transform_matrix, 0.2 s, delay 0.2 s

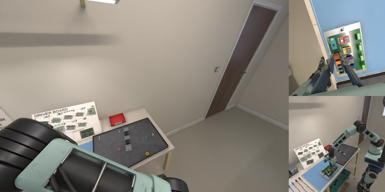R 378 434 70, 0 0 -100, 100 -1 0, 21. Base. Camera 1 96 742, 78 -38 -51, -44 -90 0
matrix: 0.007 1.000 0.003 0.378 1.000 -0.007 0.001 0.434 0.001 0.003 -1.000 0.070; gripper: 0.021
base: 0.000 0.000 0.000

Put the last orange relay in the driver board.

matrix: 0.007 1.000 0.003 0.378 1.000 -0.007 0.001 0.435 0.001 0.003 -1.000 0.066; gripper: 0.000
